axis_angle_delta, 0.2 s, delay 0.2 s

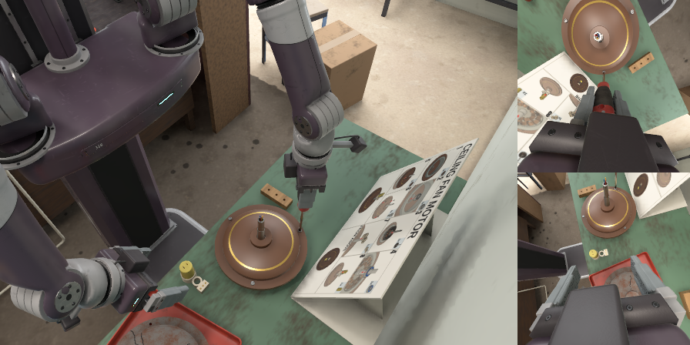R 373 -179 205, 4 57 -82, 100 -7 0, 94. L 471 123 197, 0 0 -100, -67 75 0, 34. Base. Camera 679 -282 865, -38 47 -80, 78 63 0

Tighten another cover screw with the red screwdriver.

right position: 0.0 0.0 0.0
left position: 0.1 0.1 0.5; rotation: -0.01 0.02 1.00 2.2; gripper: 2.3
base: 0.0 0.0 0.0
